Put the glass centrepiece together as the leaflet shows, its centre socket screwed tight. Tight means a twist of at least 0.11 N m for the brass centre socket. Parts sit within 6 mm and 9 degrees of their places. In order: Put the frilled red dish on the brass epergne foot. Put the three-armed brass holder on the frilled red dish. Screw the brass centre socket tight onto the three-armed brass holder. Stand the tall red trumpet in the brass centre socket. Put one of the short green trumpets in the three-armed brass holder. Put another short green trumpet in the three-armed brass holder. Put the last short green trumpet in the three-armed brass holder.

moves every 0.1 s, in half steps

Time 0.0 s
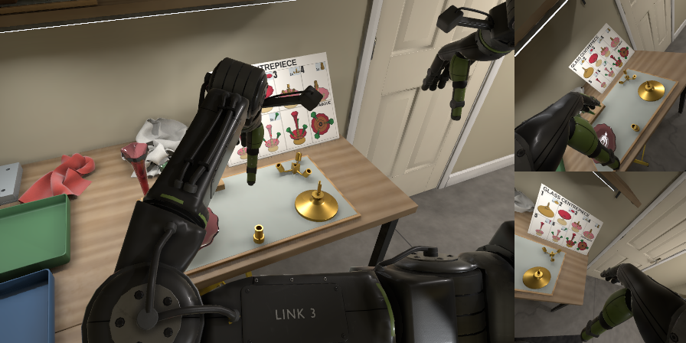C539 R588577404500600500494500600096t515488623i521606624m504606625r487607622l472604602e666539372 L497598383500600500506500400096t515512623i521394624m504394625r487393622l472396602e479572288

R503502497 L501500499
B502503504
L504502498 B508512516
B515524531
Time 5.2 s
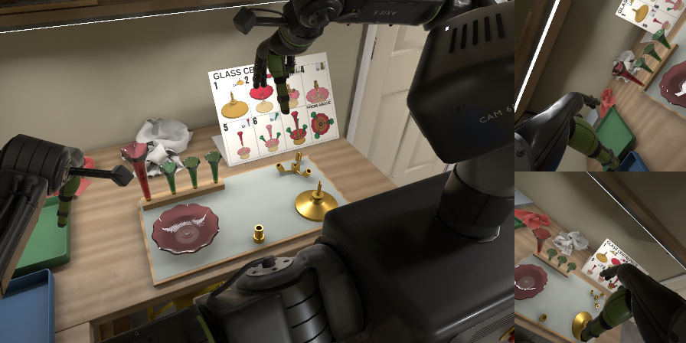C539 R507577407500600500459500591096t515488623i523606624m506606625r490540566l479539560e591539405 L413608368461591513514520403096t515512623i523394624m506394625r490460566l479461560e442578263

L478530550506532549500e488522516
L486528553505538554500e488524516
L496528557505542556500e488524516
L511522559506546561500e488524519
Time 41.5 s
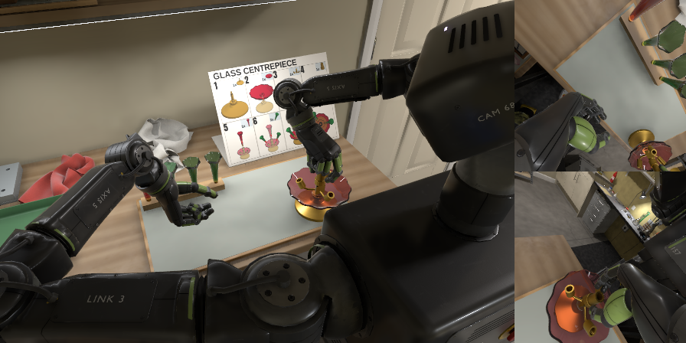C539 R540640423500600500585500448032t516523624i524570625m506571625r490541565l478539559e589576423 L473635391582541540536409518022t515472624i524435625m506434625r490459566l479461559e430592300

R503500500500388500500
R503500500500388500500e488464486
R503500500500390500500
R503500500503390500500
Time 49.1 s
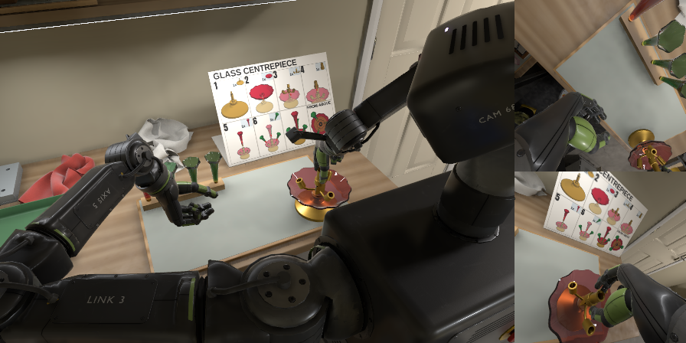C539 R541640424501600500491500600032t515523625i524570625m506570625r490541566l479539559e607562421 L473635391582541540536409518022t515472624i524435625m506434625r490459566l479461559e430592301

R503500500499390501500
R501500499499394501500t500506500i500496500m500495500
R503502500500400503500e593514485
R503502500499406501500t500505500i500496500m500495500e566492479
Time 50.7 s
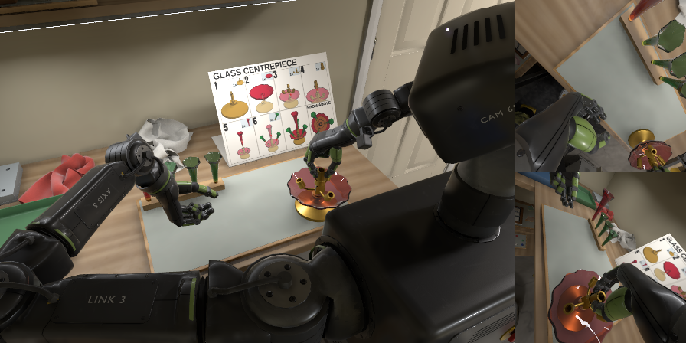C539 R541640424500600500408501538012t515533624i524560625m506562625r490540562l479539556e636567418 L473635391582541540536409518022t515472624i524435625m506434625r490459566l479461559e430592301

R501502499500566500500t502512496m500495498l500500498
R500502500500578500500t502513496i499494498m500494497r500500497l500500498
R500502500501590501500t502513496i499493498l500500498
R500502500503600500500m500494498r500501497l500501498
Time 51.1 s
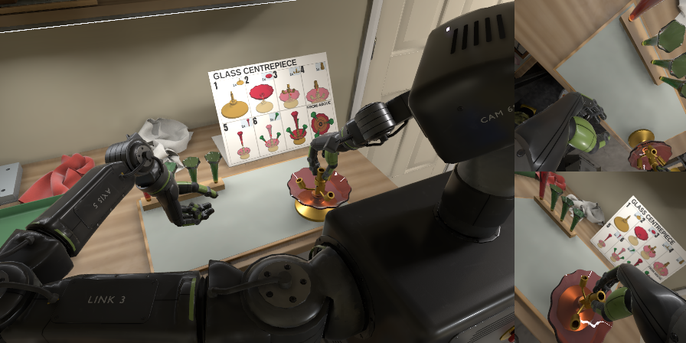C539 R541640424500600500438500579011t515534624i524560625m506562625r490540559l479540554e628568421 L473635391582541540536409518022t515472624i524435625m506434625r490459566l479461559e430592301

R501502501500606500500l500501498
R503502500500610500500r500501498l500501498e388486505
R503502500499612499500
R503502500500612497500e399496494
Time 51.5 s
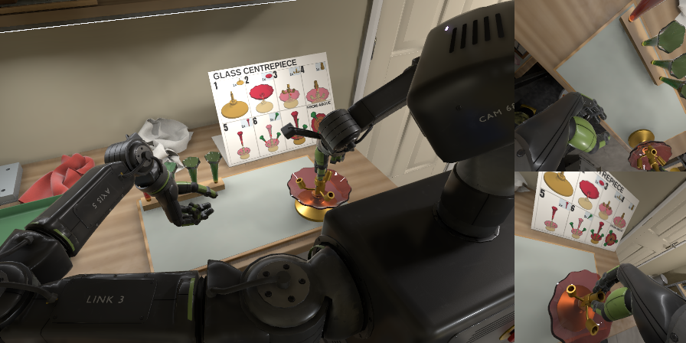C539 R540640424499600500525500597011t516534624i524559625m506561625r490541557l478541551e605566423 L473635391582541540536409518022t515472624i524435625m506434625r490459566l479461559e430592301

R503502500500612497500t501514496r500501499l500501499e409494486
R504502498499610499500
R504500498500610500500
R506502497500610500500
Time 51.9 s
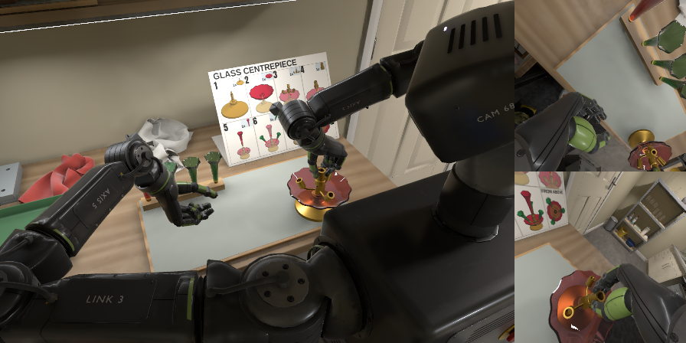C539 R540640424500600501589500546011t515534625i524559625m506561625r490542556l478542551e589568421 L473635391582541540536409518022t515472624i524435625m506434625r490459566l479461559e430592301

R506502497500610500500
R506502497499610501500
R504502496499610501500
R504502496499610501500
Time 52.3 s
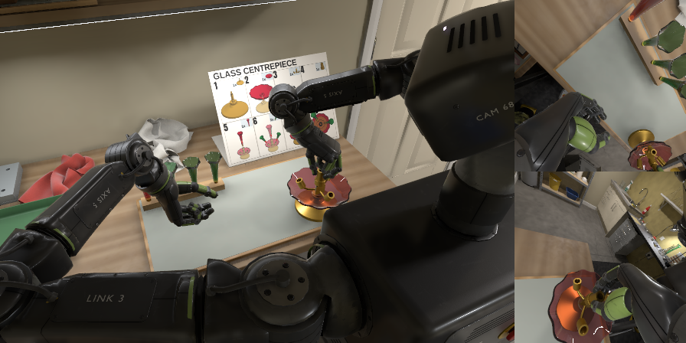C539 R540640424500600501594500466011t516533625i524559625m506561625r490542556l478542551e586575422 L473635391582541540536409518022t515472624i524435625m506434625r490459566l479461559e430592300

R504502496499610501500e523516511
R504502496499610501500
R504500496499610501500
R503500494499610501500
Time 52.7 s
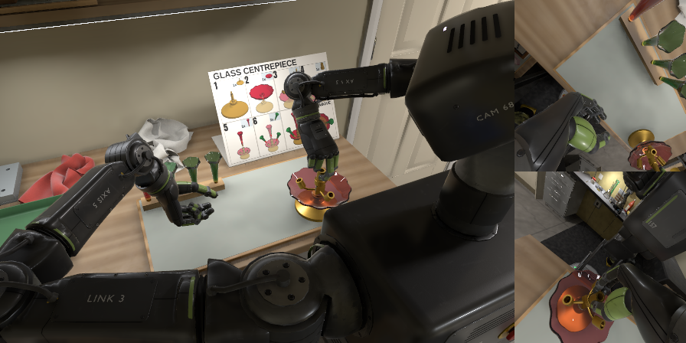C539 R540640424501600500539500408011t516533625i524559625m506560625r490542556l478542551e594578424 L473635391582541540536409518022t515472624i524435625m506434625r490459566l479461559e430592300

R503502494500610503500e582492508
R503500494500610503500
R503500494500612503500
R501502496500612503500
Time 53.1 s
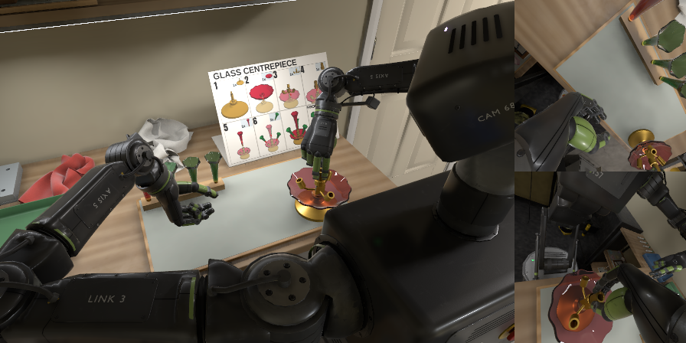C539 R541640424501600500458501409011t515533625i524558625m506560625r490542556l478542551e613576425 L473635391582541540536409518022t515472624i524435625m506434625r490459566l479461559e430592300

R501502496500610503500
R501502496500610503500
R500502497500596503500t502511497i499496499m500497499r500501500
R500502497500520503500t501504499i500499499m500499499r500501500
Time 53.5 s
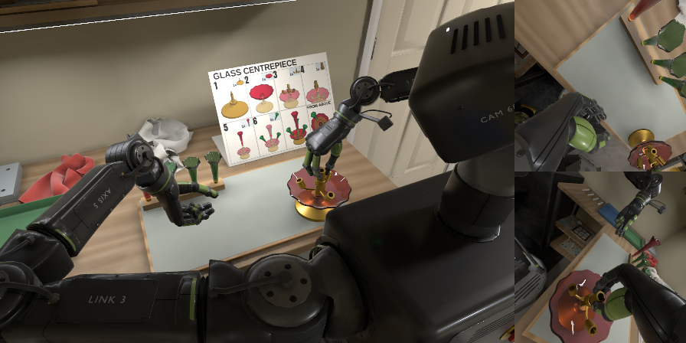C539 R541640424501600500409500458012t514533625i524559625m506561625r490543556l478542551e630569421 L473635391582541540537409518022t515472624i524435625m506434625r490459566l479461559e430592300

R500502497501436501500t500499500i500501500m500501500r500499500
R500502497501396501500t500497500i500503500m500503500r500499500e430536525
R500502497500388503500t500495500i500505500m500505500
R500500497500386503500t500490499i500511500m500510500r500499504l501498504
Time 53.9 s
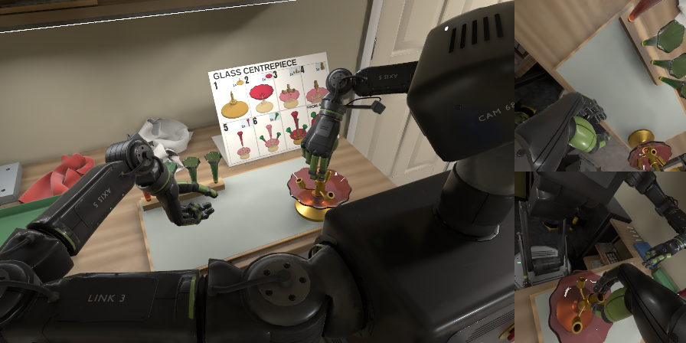C539 R541640424500600500462500407021t515528625i524563625m506565625r490542556l478542551e618575425 L473635391582541540537409518022t515472624i524435625m506434625r490459566l479461559e430592301

R501502496500388500500t500491499i500509500m500506500l500499503
R501502499501390499500t500496499r500499507l501498505
R501502499503388500500i499501500l500499503
R501500499501388501500r500500504
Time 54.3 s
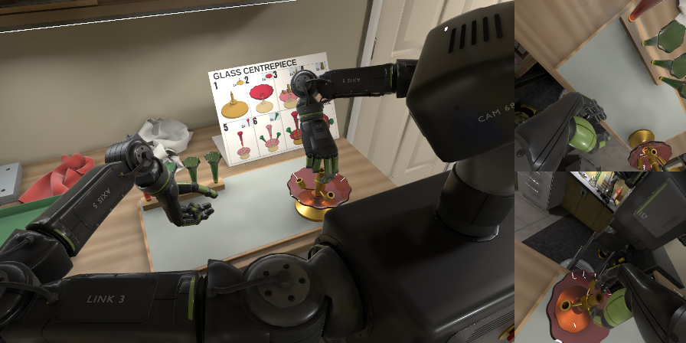C539 R540640424499600500542500409033t515522624i524570625m506570625r490540563l478539556e598578425 L473635391582541540536409518022t515472624i524435625m506434625r490459566l479461559e430592300

R503502500501388499500t500501500l500500502e433490484
R503502500501388499500r500500502e444474481
R503502500503388500500e457458479
R503500500501390501500l500500502
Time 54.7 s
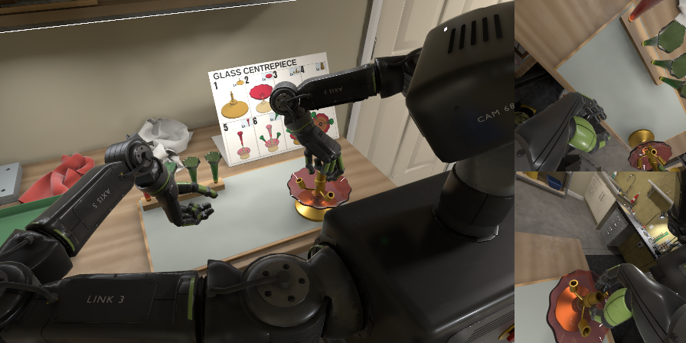C539 R540640424500600500592500461032t515523624i523570625m506570625r490540565l478539558e586573421 L473635391582541540536409518022t515472624i524435625m506434625r490459566l479461559e430592300

R504500498500390500500
R501500499501388499500e504470493
R501502499503390500500l501500501
R501502499500392500500
